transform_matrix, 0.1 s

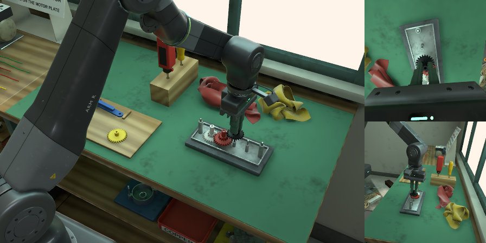R 592 -217 95, -1 0 -100, -99 14 1, 12. Base. Camera -141 -452 826, 64 35 -68, 47 -88 -1
matrix: -0.143 -0.990 -0.006 0.592 -0.990 0.143 0.001 -0.217 0.000 0.006 -1.000 0.095; gripper: 0.012
base: 0.000 0.000 0.000

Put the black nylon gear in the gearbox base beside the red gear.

matrix: -0.140 -0.990 -0.007 0.592 -0.990 0.140 0.001 -0.217 0.000 0.007 -1.000 0.091; gripper: 0.000
